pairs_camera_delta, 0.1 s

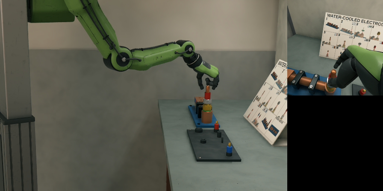R 270 -37 2007, 3 80 61, 100 2 -8, 19, tips 15 23 125, 15 70 125, 6 43 74, -10 40 66. Base. Camera 560, 1 -98 -22

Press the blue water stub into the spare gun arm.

position x=-1 y=-5 z=-20 rotation rx=+0.0 ry=+2.0 rz=+0.4 thumb thumb_x=+0 thumb_y=+0 thumb_z=+0 index index_x=+0 index_y=-1 index_z=+0 middle middle_x=+0 middle_y=+0 middle_z=+0 ring ring_x=+0 ring_y=+0 ring_z=+0 | base forward=+0 left=+0 turn_left=+0.0
